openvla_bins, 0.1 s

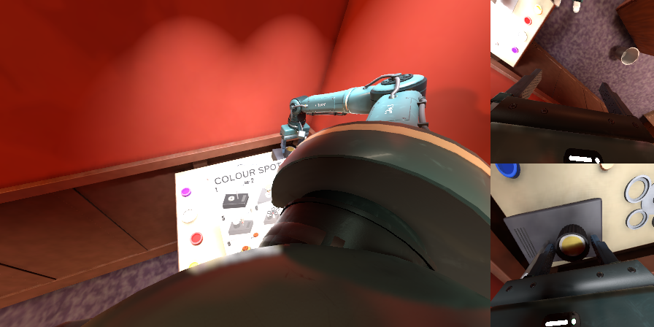R 212 -70 761, 3 72 69, -97 17 -14, 69. L -417 32 104, 0 72 70, -64 53 -55, 110. Base. Head -50 44. Camera 585, 0 -72 -70

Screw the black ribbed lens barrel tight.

128 128 128 128 128 128 67 128 128 128 128 128 128 255 128 128 128 128 128
